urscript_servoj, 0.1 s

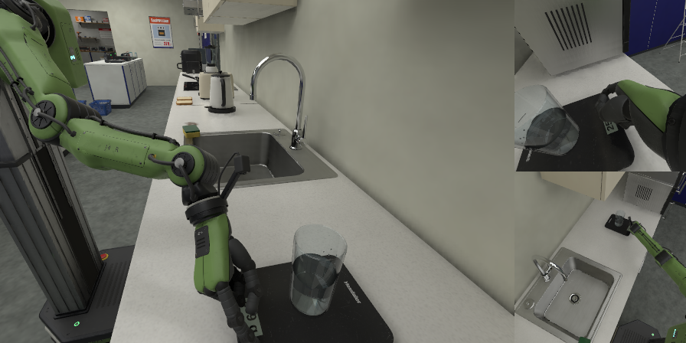R joints 36 45 41 -55 118, 541 -717 957, 63 -23 -75, -51 -85 -17, 0, tips 33 78 94, 27 109 121, 5 40 64, -10 38 58. Torso joints 781. Camera 470 -942 1288, 23 86 -46, 97 -25 3
servoj([0.6261, 0.7916, 0.7153, -0.9676, 2.0539])
rq_move(255)
set_thumb([0.033, 0.078, 0.094])
set_index([0.027, 0.109, 0.121])
set_middle([0.005, 0.040, 0.064])
set_ring([-0.010, 0.038, 0.058])
set_torso([0.781])

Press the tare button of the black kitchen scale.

servoj([0.5660, 0.8244, 0.9496, -1.2244, 2.1667])
set_index([0.029, 0.110, 0.121])
